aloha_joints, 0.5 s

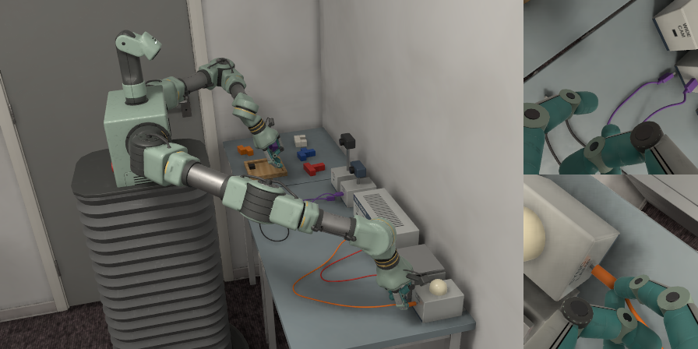R joints 82 49 -109 36 -78 58 -38, 637 -565 57, 37 3 -93, -93 -4 -37, 17, tips 0 28 103, 6 9 146, -7 9 147. L joints 92 44 -106 131 -155 92 63, 479 175 139, 47 -2 -88, 88 -5 47, 32, tips 0 -29 103, 18 -10 146, -19 -10 146. Torso joints 386. Base. Camera 124 -1620 1033, 14 88 -46, 98 -19 -7
[1.602, 0.769, -1.847, 2.282, -2.705, 1.609, 1.102, 0.22, 0.000, -0.029, 0.103, 0.018, -0.010, 0.146, -0.019, -0.010, 0.146, 1.424, 0.852, -1.911, 0.622, -1.361, 1.021, -0.671, 0.12, 0.000, 0.028, 0.103, 0.006, 0.009, 0.146, -0.007, 0.009, 0.147, 0.386, 0.000, 0.000, 0.000]

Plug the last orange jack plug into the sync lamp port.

[1.599, 0.768, -1.846, 2.273, -2.700, 1.604, 1.098, 0.22, 0.000, -0.029, 0.103, 0.018, -0.010, 0.147, -0.019, -0.011, 0.146, 1.392, 0.815, -1.866, 0.546, -1.322, 0.986, -0.717, 0.05, 0.000, 0.028, 0.101, -0.003, 0.001, 0.141, 0.003, 0.000, 0.141, 0.386, 0.000, 0.000, -0.001]
